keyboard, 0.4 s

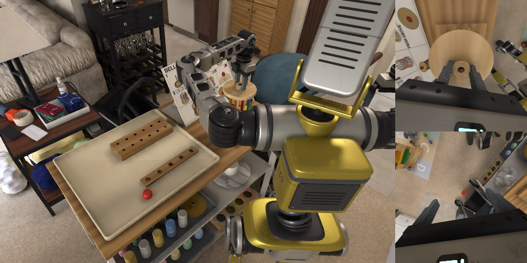R 664 564 761, 0 100 0, -100 0 3, 110. L 190 625 997, 0 100 0, 46 0 -89, 39. Base. Camera 858, 0 67 74, 100 0 0

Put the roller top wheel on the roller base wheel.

L> f6 x39
